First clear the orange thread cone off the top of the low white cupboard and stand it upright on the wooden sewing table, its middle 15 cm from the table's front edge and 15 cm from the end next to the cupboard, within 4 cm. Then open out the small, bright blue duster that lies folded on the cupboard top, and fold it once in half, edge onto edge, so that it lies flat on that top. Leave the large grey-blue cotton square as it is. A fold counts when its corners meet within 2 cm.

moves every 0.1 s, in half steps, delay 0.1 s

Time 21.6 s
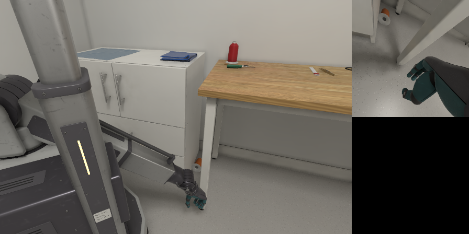C529 R516714404478597486581526553032t515524622i521571623m504571622r487572620l473573608e488642388

R500512500
hold
hold
hold
hold
Re500502500
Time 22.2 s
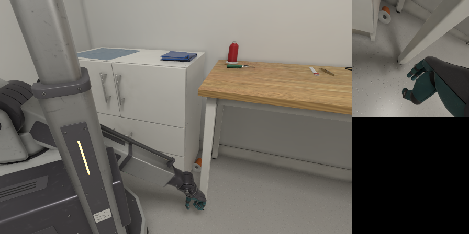C529 R516716404478597486581526553032t515524622i521571623m504571622r487572620l473573608e488644388

hold
Re500502500
hold
Re500502500
Re498502501
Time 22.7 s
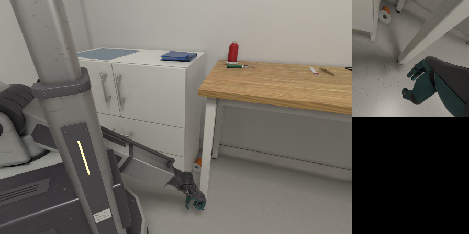C529 R516716404478597486581526553032t515524622i521571623m504571622r487572620l473573608e488644388

Re498504501
R501498502e500502500
Re500504500
R500498500e499504498
Re497504499
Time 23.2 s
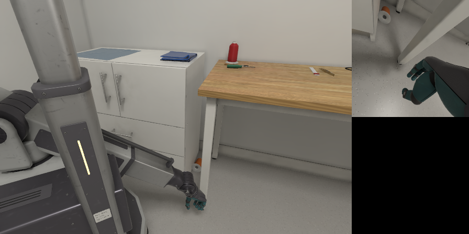C529 R516716404478597486581526553032t515524622i521571623m504571622r487572620l473573608e488645388

Re499502498
Re499504498
Re499506498
Re497506499
Re497504499
